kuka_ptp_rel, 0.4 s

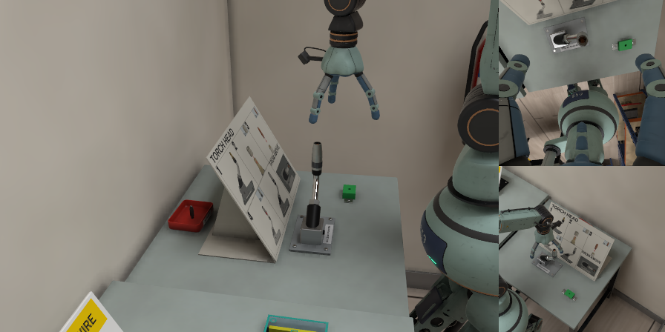R joints 28 -13 127 4 58 116, 260 -136 322, 1 0 -100, -83 -56 0, 142, tips 0 -81 147, 71 41 146, -71 41 146. Torso joints 280. Base. Camera 466 945 722, 1 -90 -44, -100 1 -4

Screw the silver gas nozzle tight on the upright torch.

PTP_REL {A1 0.06, A2 -2.60, A3 1.84, A4 -0.03, A5 0.72, A6 0.00}
